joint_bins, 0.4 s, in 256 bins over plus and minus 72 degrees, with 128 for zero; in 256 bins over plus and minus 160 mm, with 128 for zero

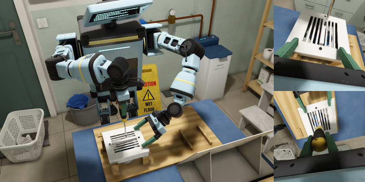R joints 115 10 -87 66 -80 100 -35, 527 -41 314, -1 1 -100, 100 4 0, 33. L joints 117 21 -144 83 -147 -34 58, 526 32 131, 6 -85 -53, -100 -7 0, 109. Torso joints 501. Base. Camera 1322 -148 988, -79 17 -59, 24 97 -3

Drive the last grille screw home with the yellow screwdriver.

125 135 132 133 124 130 49 0 128 128 128 128 128 128 128 254 128 128 128 128
